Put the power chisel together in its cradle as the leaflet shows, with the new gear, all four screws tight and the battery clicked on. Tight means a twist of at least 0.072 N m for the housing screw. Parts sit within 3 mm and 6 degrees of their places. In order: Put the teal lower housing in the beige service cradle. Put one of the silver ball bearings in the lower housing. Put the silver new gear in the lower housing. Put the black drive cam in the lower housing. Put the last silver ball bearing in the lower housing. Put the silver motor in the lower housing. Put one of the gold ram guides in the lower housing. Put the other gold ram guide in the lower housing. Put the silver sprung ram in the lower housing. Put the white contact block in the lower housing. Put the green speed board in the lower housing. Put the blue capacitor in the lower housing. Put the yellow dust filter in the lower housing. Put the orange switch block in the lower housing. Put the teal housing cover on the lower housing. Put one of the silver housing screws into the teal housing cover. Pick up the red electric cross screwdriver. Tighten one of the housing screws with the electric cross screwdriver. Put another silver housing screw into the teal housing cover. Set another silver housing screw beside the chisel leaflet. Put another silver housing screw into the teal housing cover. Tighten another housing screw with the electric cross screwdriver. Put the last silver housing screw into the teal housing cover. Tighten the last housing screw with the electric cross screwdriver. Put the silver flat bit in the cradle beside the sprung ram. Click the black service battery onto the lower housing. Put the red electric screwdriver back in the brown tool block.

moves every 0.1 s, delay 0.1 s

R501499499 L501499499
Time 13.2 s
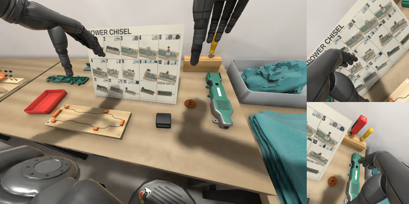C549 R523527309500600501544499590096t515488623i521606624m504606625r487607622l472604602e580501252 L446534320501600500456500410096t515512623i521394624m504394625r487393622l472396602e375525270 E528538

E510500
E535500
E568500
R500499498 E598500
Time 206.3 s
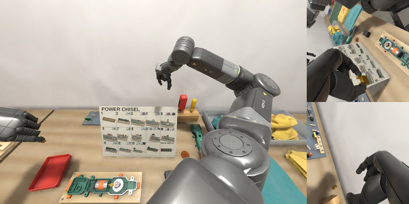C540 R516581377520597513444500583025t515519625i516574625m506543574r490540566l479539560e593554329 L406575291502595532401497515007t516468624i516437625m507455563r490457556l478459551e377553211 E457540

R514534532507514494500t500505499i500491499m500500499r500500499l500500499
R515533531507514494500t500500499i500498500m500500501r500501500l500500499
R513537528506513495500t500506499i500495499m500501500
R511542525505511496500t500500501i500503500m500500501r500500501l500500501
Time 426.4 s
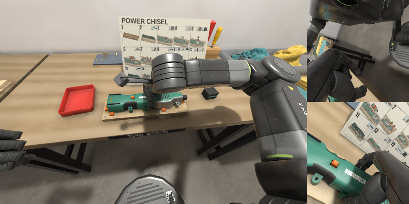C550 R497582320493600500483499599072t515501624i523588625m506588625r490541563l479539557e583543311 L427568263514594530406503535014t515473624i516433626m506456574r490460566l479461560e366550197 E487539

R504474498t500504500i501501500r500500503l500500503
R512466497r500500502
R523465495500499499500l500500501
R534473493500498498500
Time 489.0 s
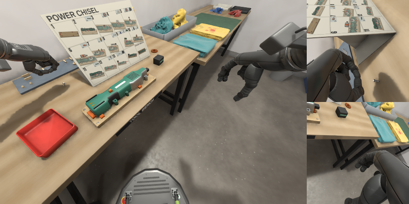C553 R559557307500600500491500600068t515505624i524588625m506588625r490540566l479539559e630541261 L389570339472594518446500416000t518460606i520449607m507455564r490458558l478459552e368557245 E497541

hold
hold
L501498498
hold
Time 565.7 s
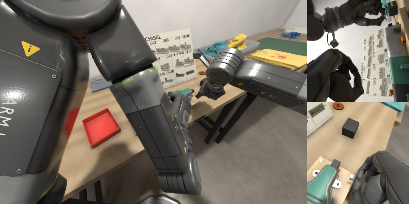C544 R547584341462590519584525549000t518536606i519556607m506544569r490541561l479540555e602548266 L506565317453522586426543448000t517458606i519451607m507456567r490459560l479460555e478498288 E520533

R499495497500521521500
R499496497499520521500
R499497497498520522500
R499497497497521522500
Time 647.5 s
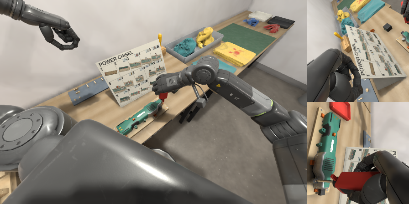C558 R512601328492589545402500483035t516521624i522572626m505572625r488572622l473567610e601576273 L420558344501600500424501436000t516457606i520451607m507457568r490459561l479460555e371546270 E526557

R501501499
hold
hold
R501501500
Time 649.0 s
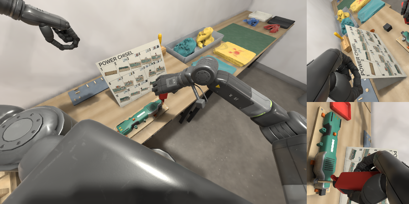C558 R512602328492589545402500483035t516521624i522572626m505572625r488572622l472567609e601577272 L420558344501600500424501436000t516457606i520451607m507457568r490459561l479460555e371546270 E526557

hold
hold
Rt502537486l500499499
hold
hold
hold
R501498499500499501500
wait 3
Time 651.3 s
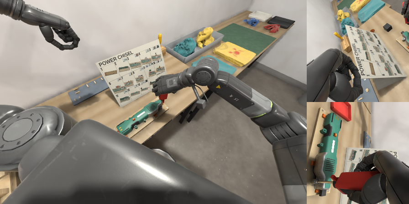C558 R512602328491589545402500482035t516521624i522572626m505572625r488572622l473567609e601577272 L420558344501600500424501436000t516457606i520451607m507457568r490459561l479460555e371546270 E526557

R501501499
hold
hold
hold
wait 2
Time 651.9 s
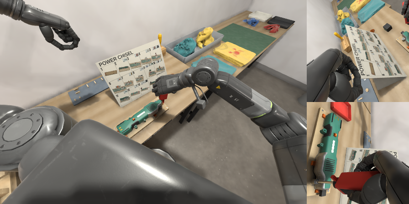C558 R512602328491589545402500482035t516521624i522572626m505572625r488572622l473567609e601577272 L420558344501600500424501436000t516457606i520451607m507457568r490459561l479460555e371546270 E526557

hold
hold
hold
hold
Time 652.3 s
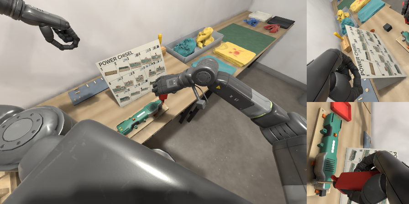C558 R512603328491589545402500482035t516521624i522572626m505572625r488572622l473567609e601577272 L420558344501600500424501435000t516457606i520451607m507457568r490459561l479460555e371546270 E526557

hold
hold
hold
hold
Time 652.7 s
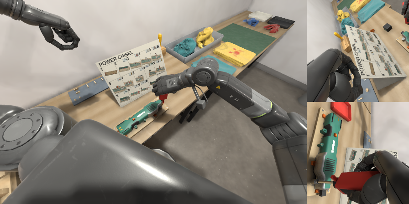C558 R512603328491589545402500482035t516521624i522572626m505572625r488572622l473567609e601577272 L420558344501600500424501435000t516457606i520451607m507457568r490459561l479460555e371546270 E526557

hold
Rl502499500
hold
hold
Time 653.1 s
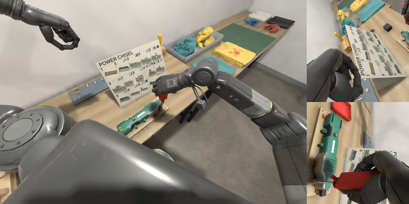C558 R512603328491589545402500482035t516521624i522572626m505572625r488572622l473567609e601577272 L420558344501600500424501436000t516457606i520451607m507457568r490459561l479460555e371546270 E526557

hold
hold
hold
hold
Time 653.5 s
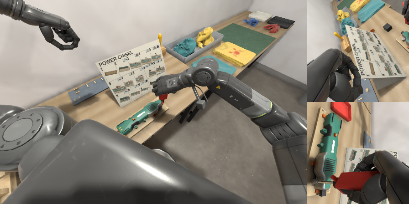C558 R512603328491589545402500482035t516521624i522572626m505572625r488572622l473567609e601577272 L420558344501600500424501436000t516457606i520451607m507457568r490459561l479460555e371546270 E526557

Rm500489496l501500500
hold
hold
hold
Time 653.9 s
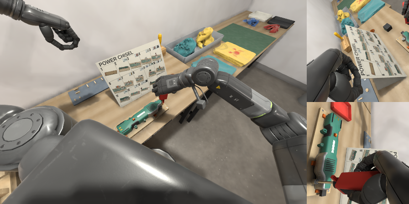C558 R512603328492589545402500482035t516521624i522572626m504572625r488572622l473568609e601577272 L420558344501600500424501436000t516457606i520451607m507457568r490459561l479460555e371546270 E526557

hold
hold
hold
Rt503537486l500499500
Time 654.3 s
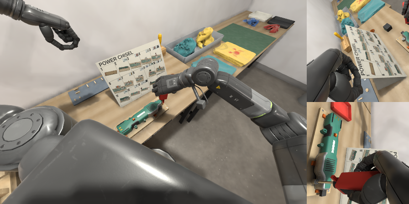C558 R512603328492589545402500482035t516521624i522572626m504572625r488572622l473568609e601577272 L420558344501600500424501436000t516457606i520451607m507457568r490459561l479460555e371546270 E526557

hold
hold
hold
hold
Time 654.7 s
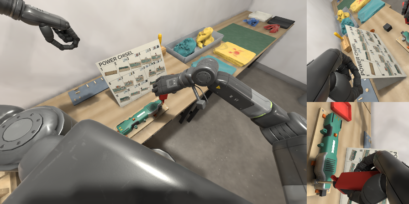C558 R512603328492589545402500482035t516521624i522572626m504572625r488572622l473567609e601577272 L420558344501600500424501436000t516457606i520451607m507457568r490459561l479460555e371546270 E526557

hold
hold
hold
hold
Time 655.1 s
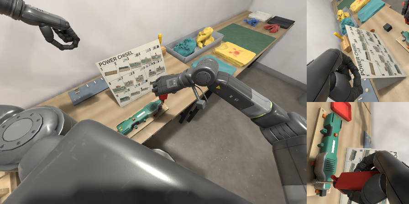C558 R512603328492589545402500482035t516521624i522572626m504572625r488572622l473567609e601577272 L420558344501600500424501436000t516457606i520451607m507457568r490459561l479460555e371546270 E526557

hold
hold
hold
hold
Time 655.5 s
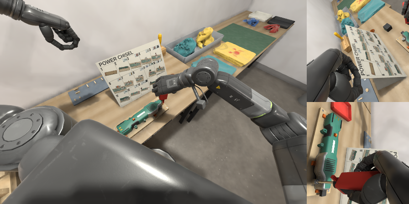C558 R512603328492589545402500482035t516521624i522572626m504572625r488572622l473567609e601577272 L420558344501600500424501436000t516457606i520451607m507457568r490459561l479460555e371546270 E526557

hold
hold
hold
hold
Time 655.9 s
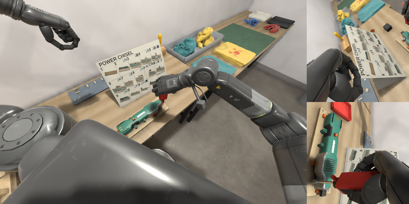C558 R512603328492589545402500482035t516521624i522572626m504572625r488572622l473567609e601577272 L420558344501600500424501436000t516457606i520451607m507457568r490459561l479460555e371546270 E526557

R502501500
hold
R502502501
R502503501
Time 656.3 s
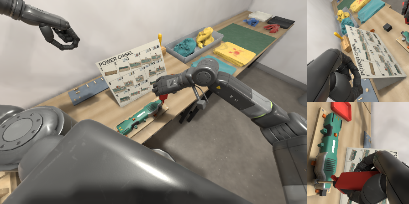C558 R512603328491589545402500482035t516521624i521572626m504572625r488572622l473567609e602578272 L420558344501600500424501436000t516457606i520451607m507457568r490459561l479460555e371546270 E526557

hold
R502504500
hold
hold
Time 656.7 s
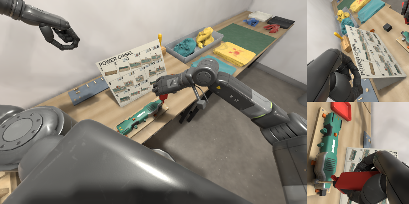C558 R512603328491589545402499482035t516521624i521572626m504572625r488572622l473567609e602578272 L420558344501600500424501436000t516457606i520451607m507457568r490459561l479460555e371546270 E526557

hold
hold
hold
hold
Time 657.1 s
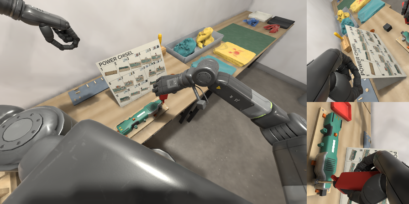C558 R512603328491589545402499482035t516521624i521572626m504572625r488572622l473567609e602578272 L420558344501600500424501436000t516457606i520451607m507457568r490459561l479460555e371546270 E526557

hold
hold
hold
hold
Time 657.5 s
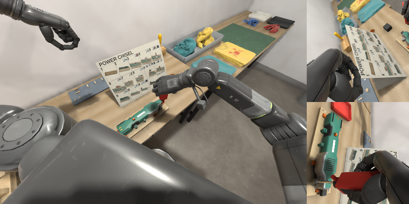C558 R512603328491589545402499482035t516521624i521572626m504572625r488572622l473567609e602578272 L420558344501600500424501435000t516457606i520451607m507457568r490459561l479460555e371546270 E526557

hold
hold
hold
hold
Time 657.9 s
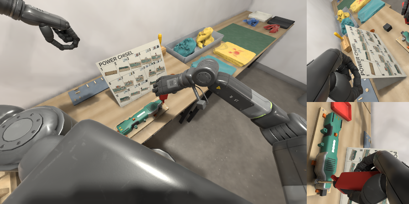C558 R512603328491589545402499482035t516521624i521572626m504572625r488572622l473567609e602578272 L420558344501600500424501435000t516457606i520451607m507457568r490459561l479460555e371546270 E526557

hold
hold
hold
hold
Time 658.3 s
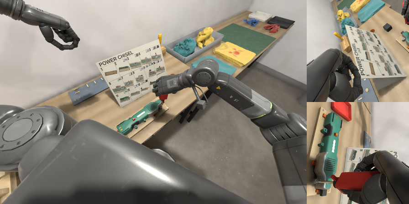C558 R512603328491589545402499482035t516521624i521572626m504572625r488572622l473567609e602578272 L420558344501600500424501436000t516457606i520451607m507457568r490459561l479460555e371546270 E526557

hold
hold
hold
hold
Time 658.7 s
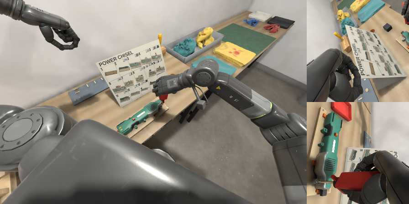C558 R512603328491589545402499482035t516521624i521572626m504572625r488572622l473567609e602578272 L420558344501600500424501436000t516457606i520451607m507457568r490459561l479460555e371546270 E526557

hold
hold
hold
hold
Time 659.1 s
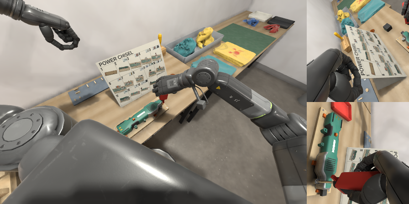C558 R512603328491589545402499482035t516521624i521572626m504572625r488572622l473567609e602578272 L420558344501600500424501436000t516457606i520451607m507457568r490459561l479460555e371546270 E526557

hold
hold
hold
hold
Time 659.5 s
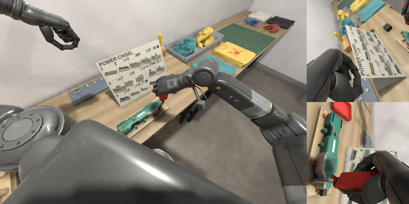C558 R512603328491589545402499482035t516521624i521572626m504572625r488572622l473567609e602578272 L420558344501600500424501436000t516457606i520451607m507457568r490459561l479460555e371546270 E526557

hold
Rm500489497r501496500l500499500
hold
hold
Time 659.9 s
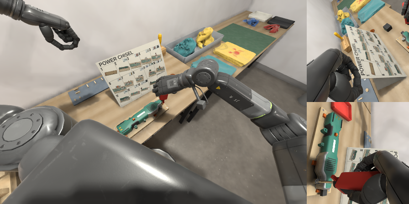C558 R512603328491589545402499482035t516521624i521572626m504572625r488572622l472567609e602578272 L420558344501600500424501436000t516457606i520451607m507457568r490459561l479460555e371546270 E526557

hold
Rr500495499
hold
hold
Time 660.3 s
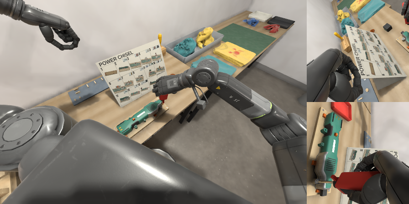C558 R512604328491589545402499482035t516521624i521572626m504572625r488572622l472567609e602578272 L420558344501600500424501435000t516457606i520451607m507457568r490459561l479460555e371546270 E526557

hold
hold
hold
hold
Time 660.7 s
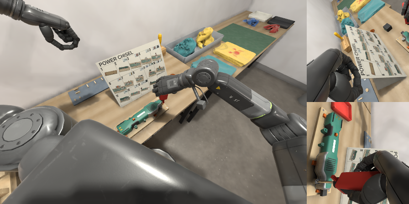C558 R512604328491589545402499482036t515521624i521572626m504572625r488572622l472567609e602578272 L420558344501600500424501436000t516457606i520451607m507457568r490459561l479460555e371546270 E526557

hold
hold
hold
Rt506537486
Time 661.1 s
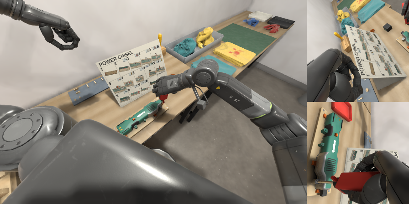C558 R512604328491589545402499481036t513521624i522571626m504572625r488573622l472567609e602578271 L420558344501600500424501435000t516457606i520451607m507457568r490459561l479460555e371546270 E526557

hold
hold
hold
hold
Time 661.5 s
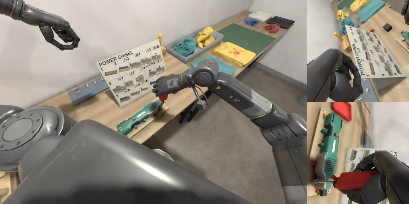C558 R512604328491589545402499482036t515521624i522571626m504572625r488572622l472566609e602578272 L420558344501600500424501436000t516457606i520451607m507457568r490459561l479460555e371546270 E526557

hold
hold
hold
hold
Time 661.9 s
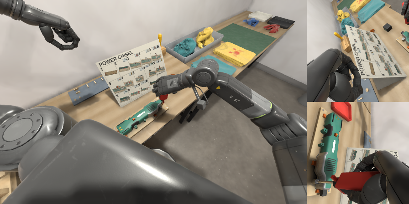C558 R512603328491589545402499482036t515521624i522571626m504572625r488572622l472566609e602578272 L420558344501600500424501436000t516457606i520451607m507457568r490459561l479460555e371546270 E526557

hold
hold
hold
hold
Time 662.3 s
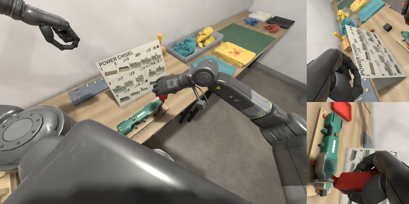C558 R512603328491589545402499482036t515521624i522571626m504572625r488572622l472566609e602578272 L420558344501600500424501436000t516457606i520451607m507457568r490459561l479460555e371546270 E526557

hold
hold
hold
hold
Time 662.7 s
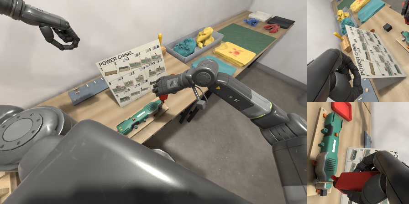C558 R512603328491589545402499481036t514521624i522571626m504572625r488573622l472567609e602578272 L420558344501600500424501436000t516457606i520451607m507457568r490459561l479460555e371546270 E526557

hold
hold
hold
hold
